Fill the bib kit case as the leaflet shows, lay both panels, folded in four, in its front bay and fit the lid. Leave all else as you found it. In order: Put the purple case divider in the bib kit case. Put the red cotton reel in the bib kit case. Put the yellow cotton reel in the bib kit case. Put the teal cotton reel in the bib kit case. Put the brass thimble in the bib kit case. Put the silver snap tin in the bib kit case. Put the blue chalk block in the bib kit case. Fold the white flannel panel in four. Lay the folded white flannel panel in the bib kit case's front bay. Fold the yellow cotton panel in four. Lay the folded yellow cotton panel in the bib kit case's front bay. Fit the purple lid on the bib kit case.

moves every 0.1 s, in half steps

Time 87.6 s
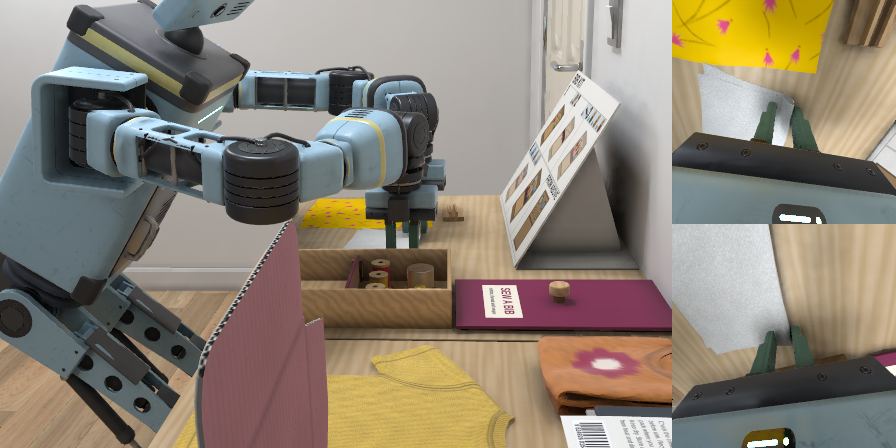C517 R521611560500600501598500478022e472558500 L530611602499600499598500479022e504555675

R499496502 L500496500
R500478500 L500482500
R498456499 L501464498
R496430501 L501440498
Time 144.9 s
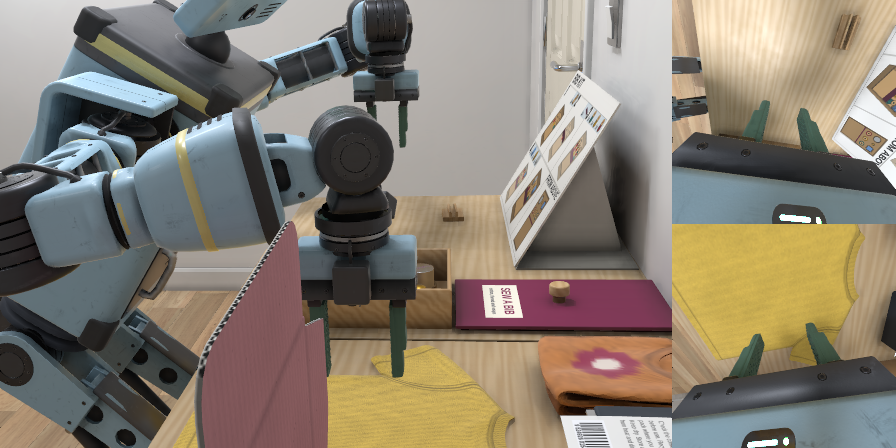C517 R502587425501600501599499487060e426548421 L519570601500600499599500485040e508533675

R569496580
R567494579
R569494580e590510517
R569492582e589508523
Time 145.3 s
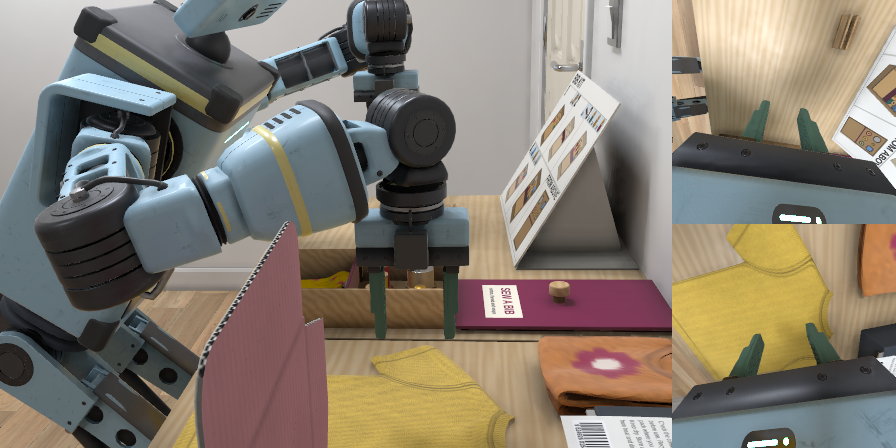C517 R517586442501600501599499486060e445552423 L519570601500600499599500485040e508533675

R567494581
R562500581
R564500582e584502538
R568498583500500500500e581482541
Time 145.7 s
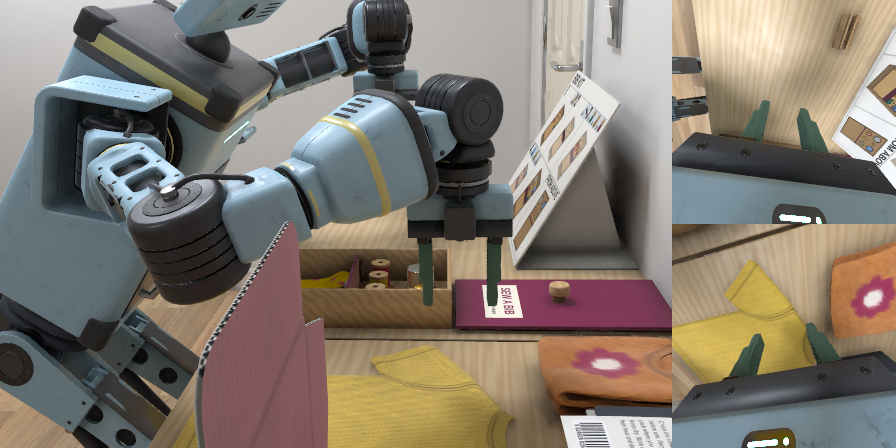C517 R531585460501600501599500486060e464554431 L519570601500600499599500485040e508533675

R569498586e581474548
R565498585e577482553
R564496582e573488558
R566494583e569482563
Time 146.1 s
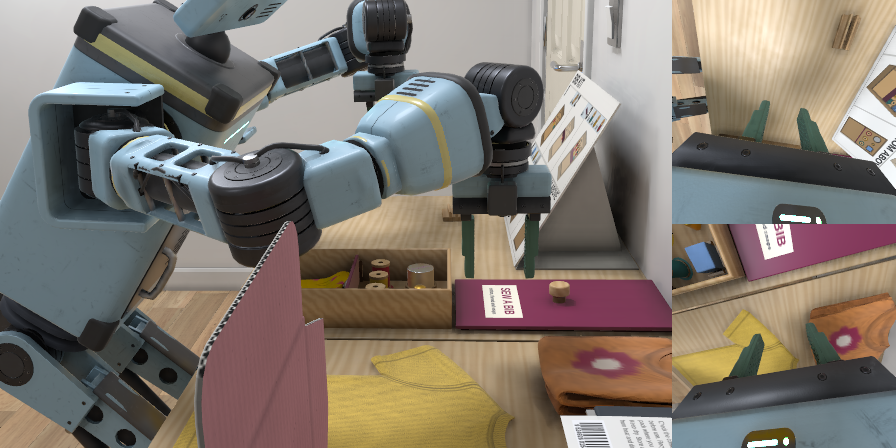C517 R546585479500600501599500486060e481549442 L519570601500600499599500485040e508533675

R566494583e567470568
R566494583
R569496582
R572498579
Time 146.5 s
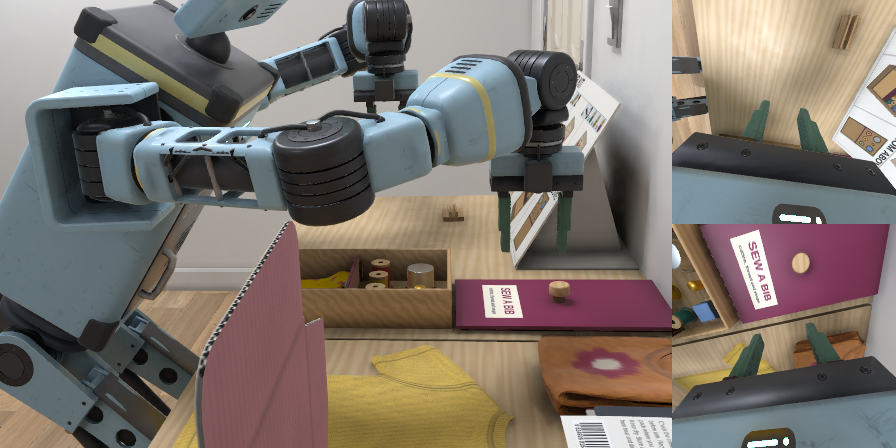C517 R561583497500600501599500486060e495545459 L519570601500600499599500485040e508533675

R566500572
R555502562
R533512539
R513518517
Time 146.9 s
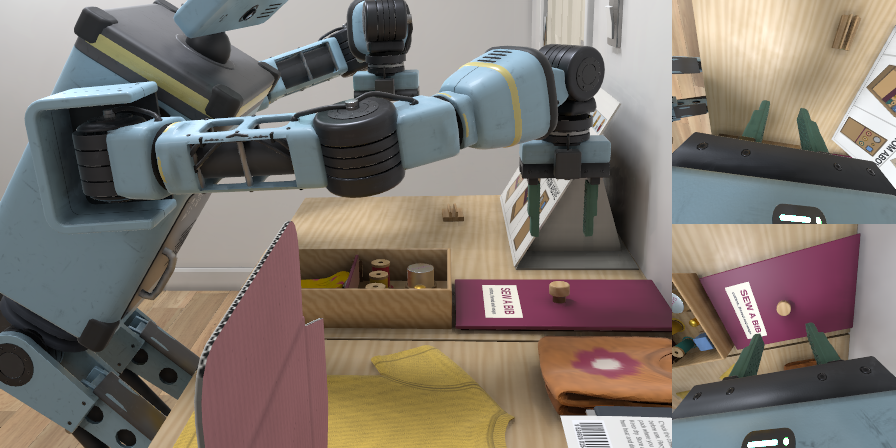C517 R572584510500600501599500487060e504543477 L519570601500600499599500485040e508533675

R505516504
R502508501500500500500
hold
hold
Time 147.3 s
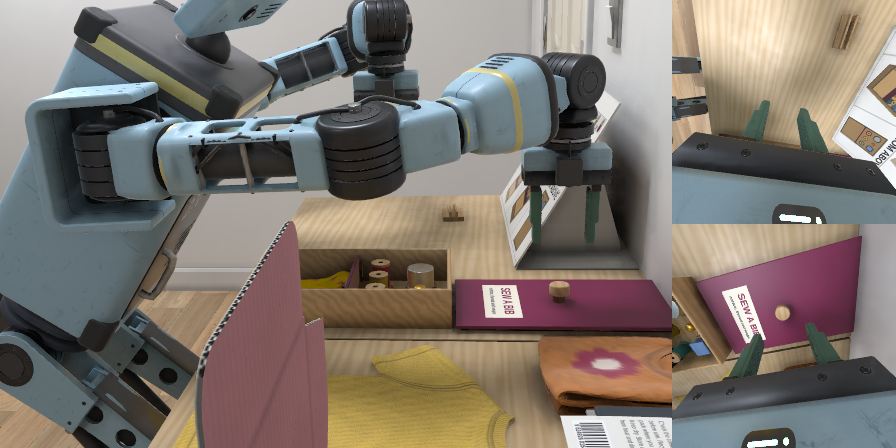C517 R573586511500600501599500486060e504544477 L519570601500600499599500485040e508533675

R500500500
hold
hold
R500520500
R498540499
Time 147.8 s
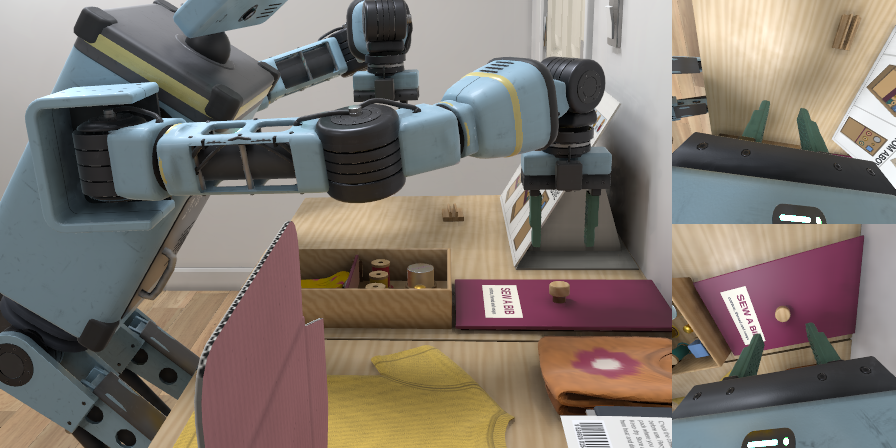C517 R572589511500600501599500486060e504545477 L519570601500600499599500485040e508533675

R499554497
R499558497
R499560497
R498558499
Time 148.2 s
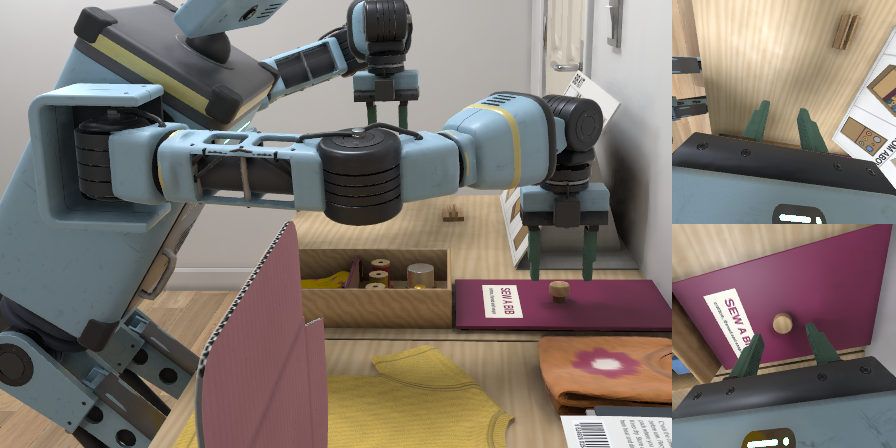C517 R572602510500600501599500486060e503552476 L519570601500600499599500485040e508533675

R500548500
R499536502
R497520501
hold
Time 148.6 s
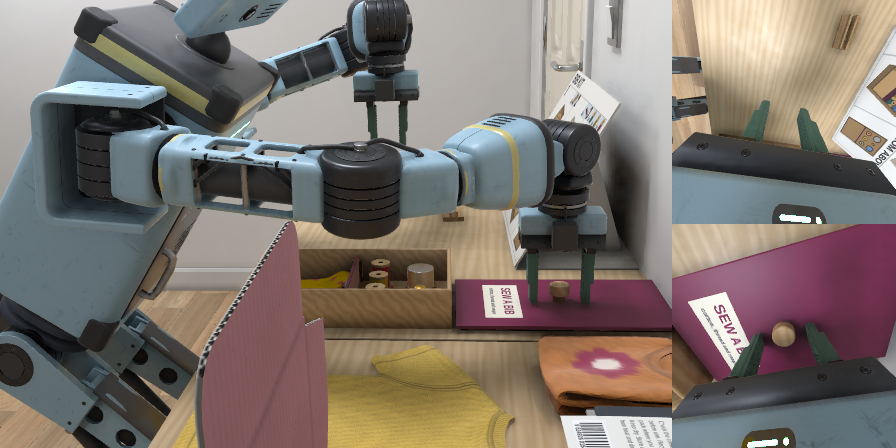C517 R572608510500600501599500486060e503556475 L519570601500600499599500485040e508533675

hold
R500498500500502500460
R500498500500502500460
R502500501500500500460
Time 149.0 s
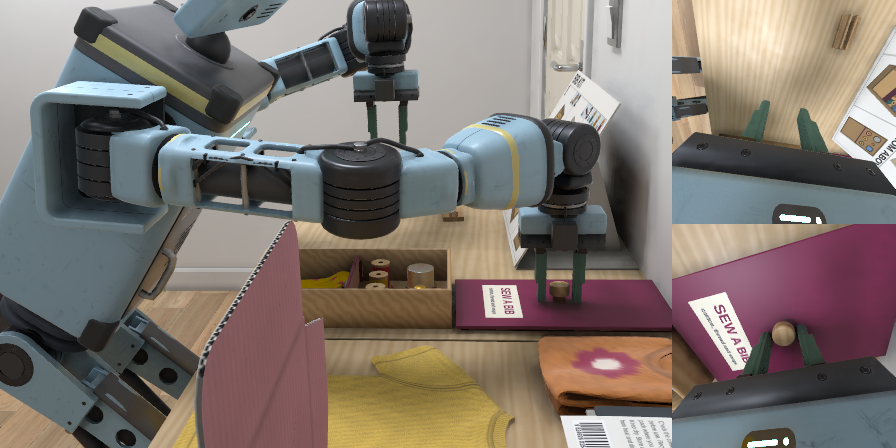C517 R572608510500600501599500486027e503556475 L519570601500600499599500485040e508533675

R502500501500500500463
R500500500
hold
R500496500
R500480500
R499456502
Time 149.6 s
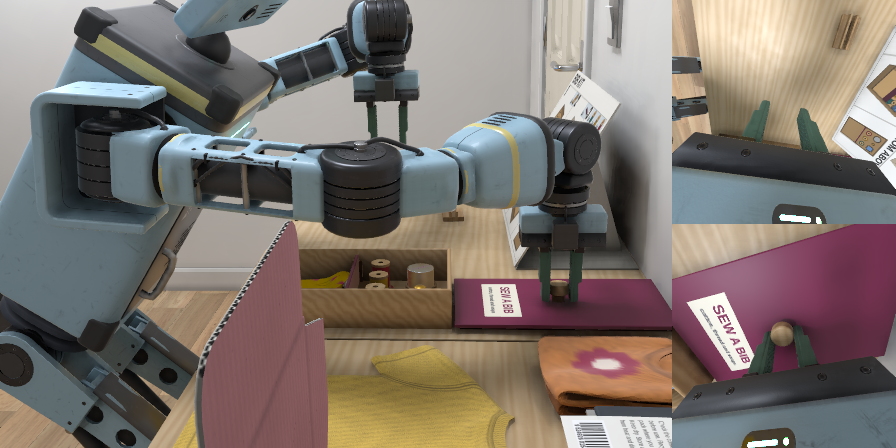C517 R572607510500600501599500486027e503555475 L519570601500600499599500485040e508533675

R497432501
R496420501
R487418502
R473430505
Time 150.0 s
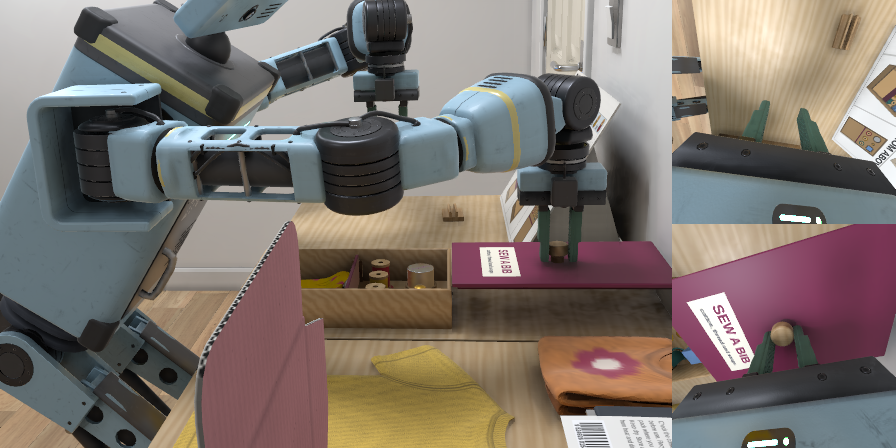C517 R571591511500600501599500485027e503547475 L519570601500600499599500485040e508533675

R444458503
R418488503
R406502503
R403504504
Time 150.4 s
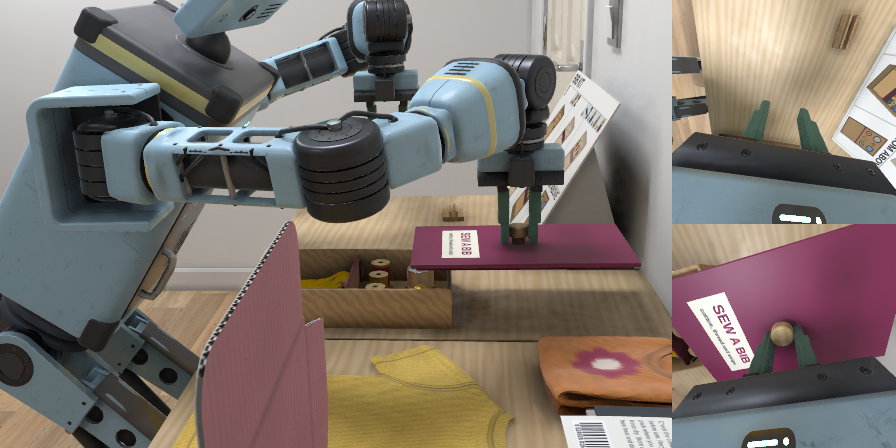C517 R553586511501600501599499485027e495548459 L519570601500600499599500485040e508533675

R398500506
R393496509
R395496509e465496456
R399498511e464476458
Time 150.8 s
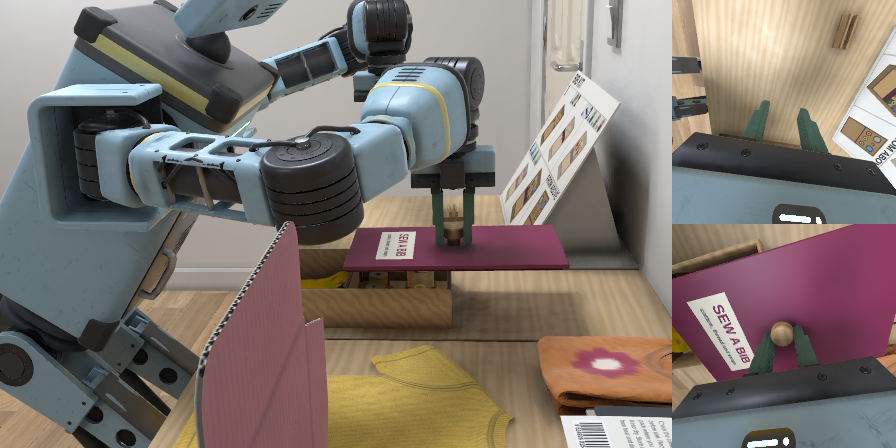C517 R533586513501600501599499485027e489548451 L519570601500600499599500485040e508533675

R405496511e471476468
R414496510e475488474
R440504508
R466512505
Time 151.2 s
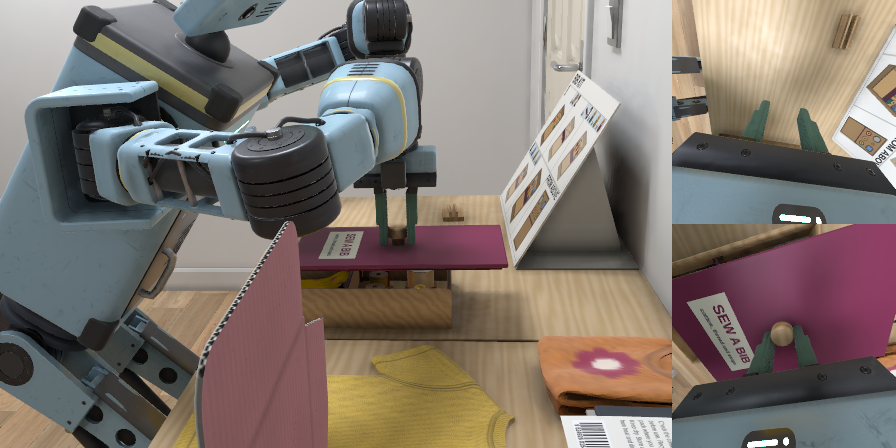C517 R514586515501600501599499486027e484545445 L519570601500600499599500485040e508533675

R484510503
R492504499
hold
hold
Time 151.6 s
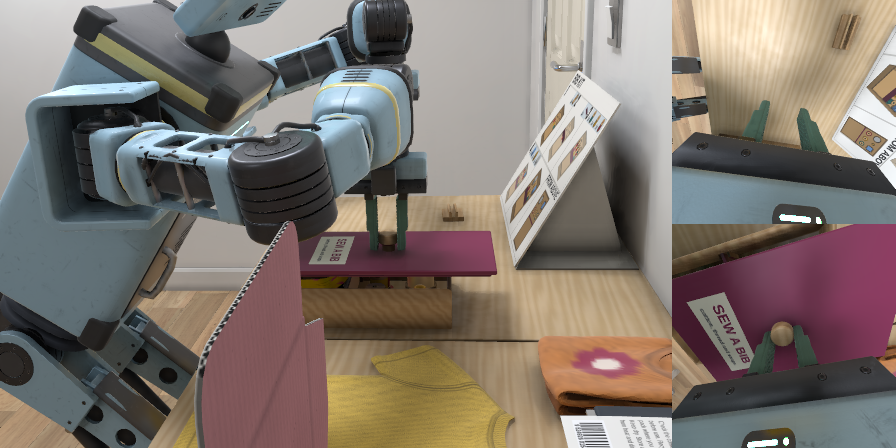C517 R513587515500600501599500486027e483546445 L519570601500600499599500485040e508533675

R502498501500498500500
hold
hold
hold
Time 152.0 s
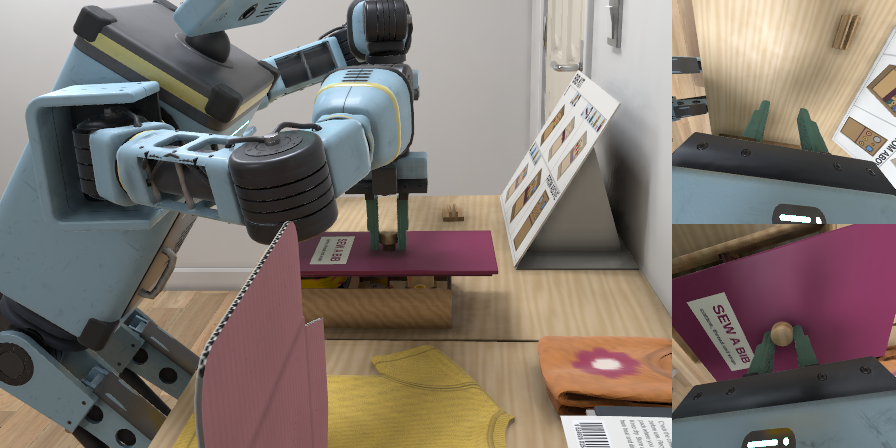C517 R513587515500600501599500486027e483546445 L519570601500600499599500485040e508533675

R484502509
R469506516501500498500
R458508521499500496500
R457508521
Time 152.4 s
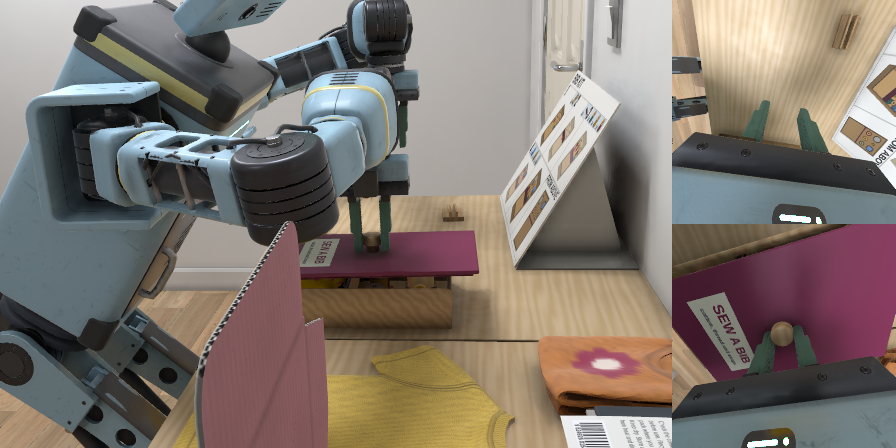C517 R506589518502600501599498486027e484546445 L519570601500600499599500485040e508533675

R462512518
R472514513501500498500
R482518509
R492520504
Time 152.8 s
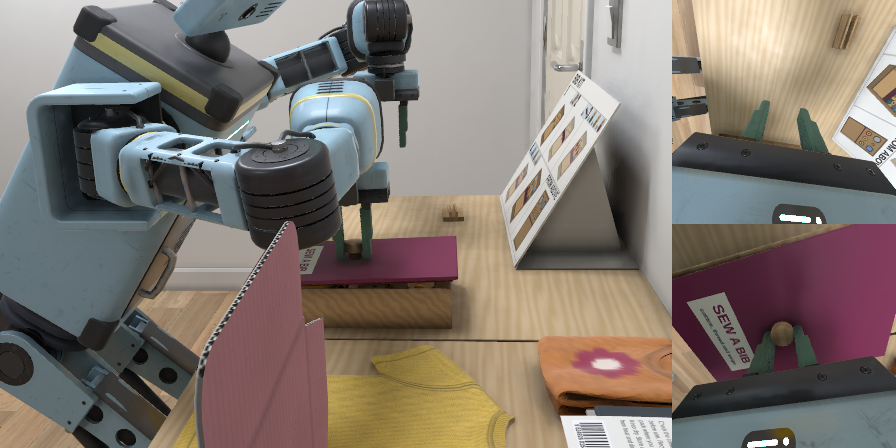C517 R501593521503600501599497486027e484549446 L519570601500600499599500485040e508533675

R494514504
R494504506
R493502508
R492502510
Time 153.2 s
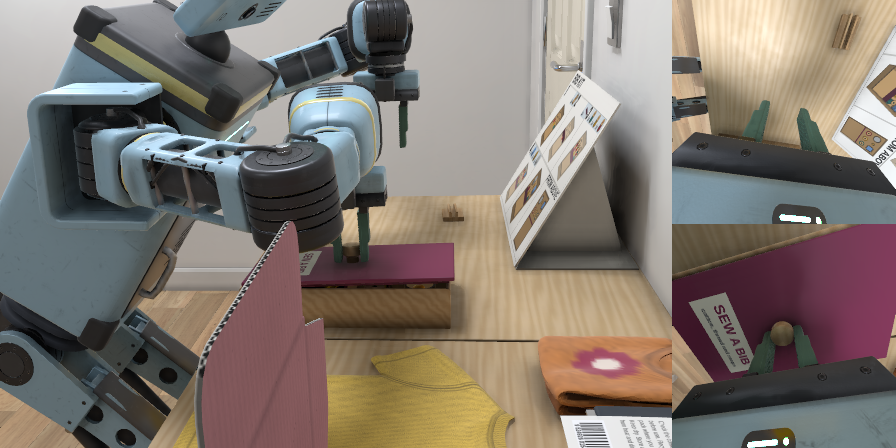C517 R500594522504600501599497486027e485549446 L519570601500600499599500485040e508533675

R490504511
R490504509
R493508508499500502500
R496512505501500504500
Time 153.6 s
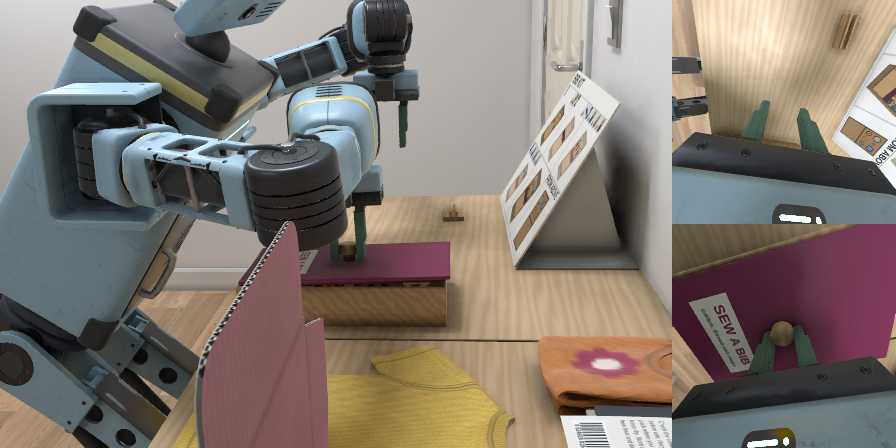C517 R499594523504600500599497486027e486549448 L519570601500600499599500485040e508533675

R497518503
R497522503502498507500
hold
hold
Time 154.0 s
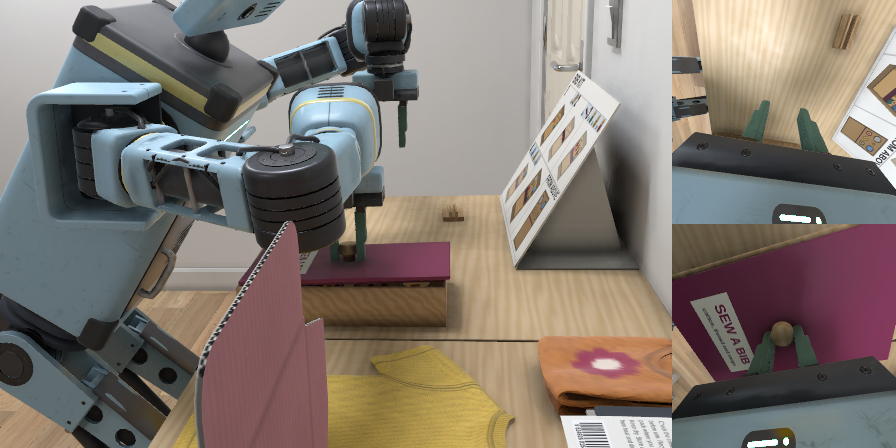C517 R499594523502600502599499486027e486549447 L519570601500600499599500485040e508533675

hold
R502500501500500500500
hold
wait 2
R500498500
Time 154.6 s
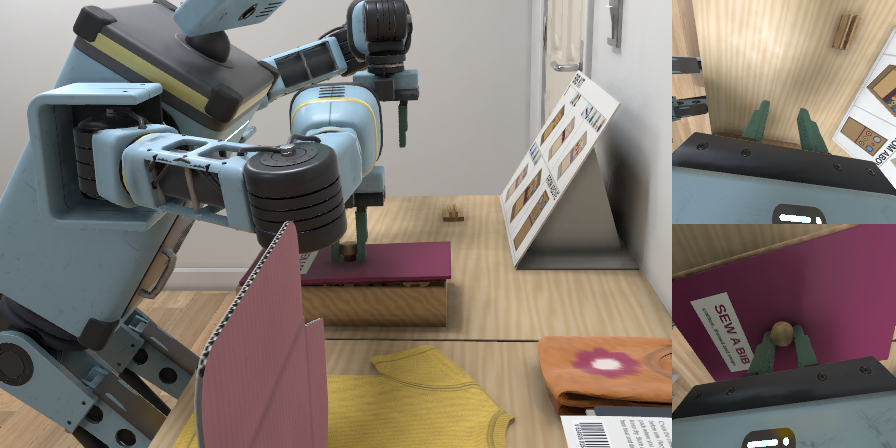C517 R499594523502600501599499486027e486549447 L519570601500600499599500485040e508533675

hold
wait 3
R500500500500500500519
hold
hold
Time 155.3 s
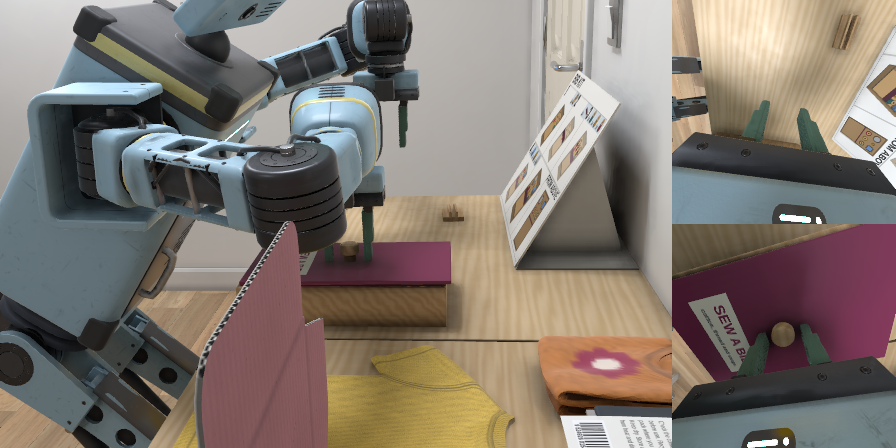C517 R499594523502600502599499486046e486550447 L519570601500600499599500485040e508533675

hold
R500494500499500502500
R499486502
R497464503
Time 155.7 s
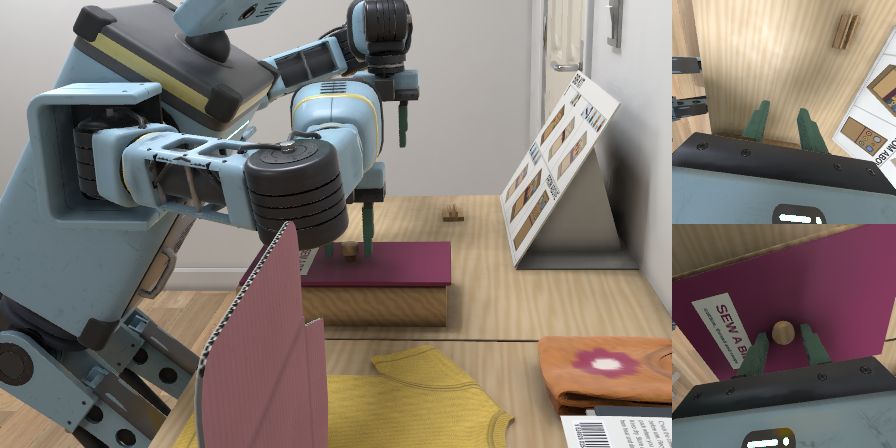C517 R499591523501600501599499486046e486549448 L519570601500600499599500485040e508533675

R490436503
R482422502
R469422504
R467436503
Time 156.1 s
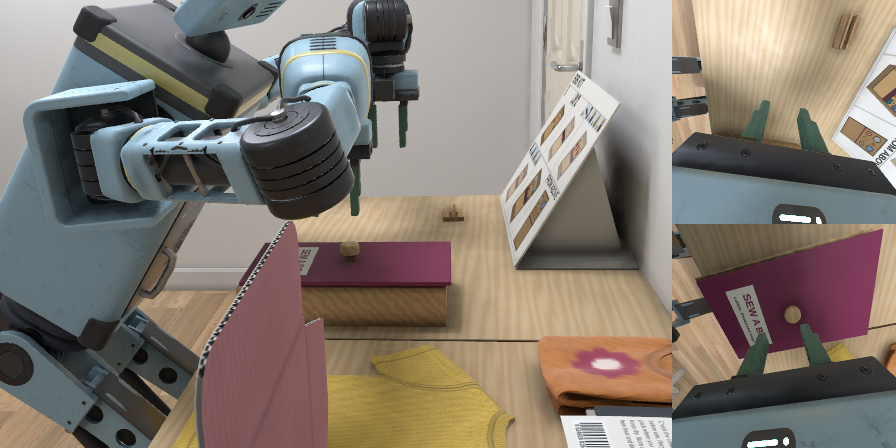C517 R494575524501600501599499486046e487540449 L519570601500600499599500485040e508533675

R473456503e494456504
R485474501e491460501
R493488502e493472502
R497496501499500502500e496486499
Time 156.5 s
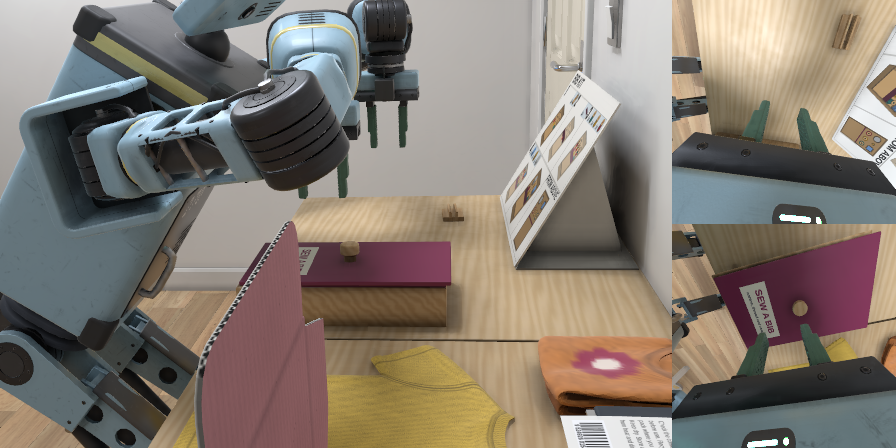C517 R491570525501600501599499486046e486532449 L519570601500600499599500485040e508533675

Re497490501
hold
hold
hold
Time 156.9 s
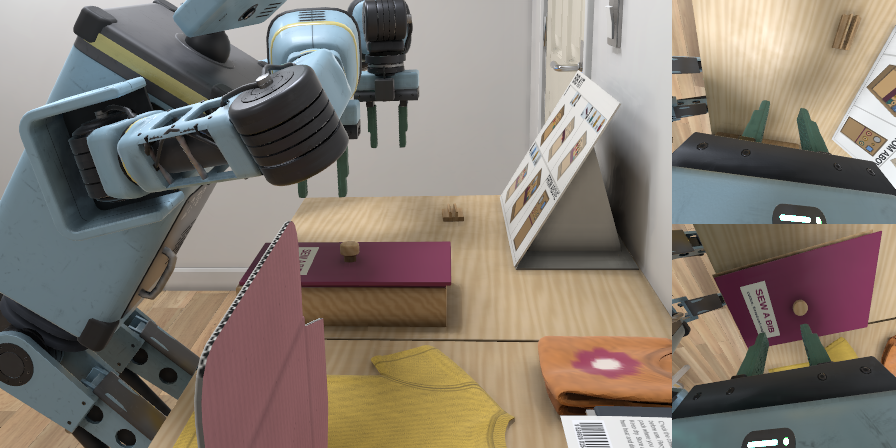C517 R491570525500600501599500486046e485531449 L519570601500600499599500485040e508533675

R509514499
R520528498
R528544499
R530554498
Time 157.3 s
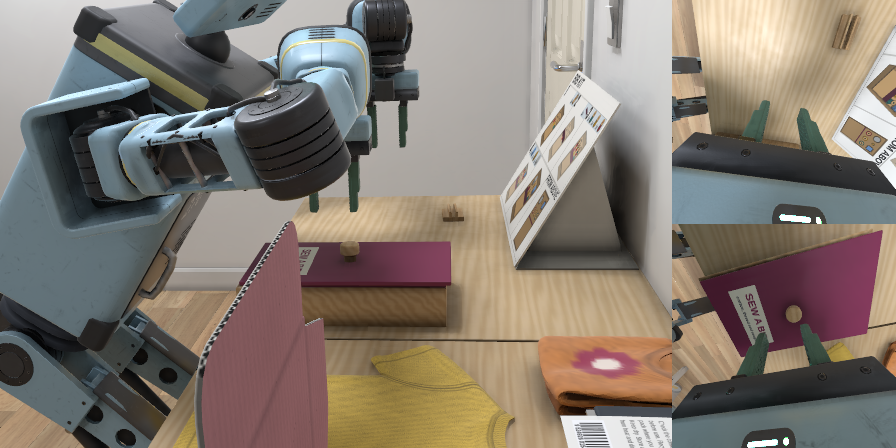C517 R495577524500600501599500486046e486535449 L519570601500600499599500485040e508533675

R527556497
R520552497
R511548500
R504546501
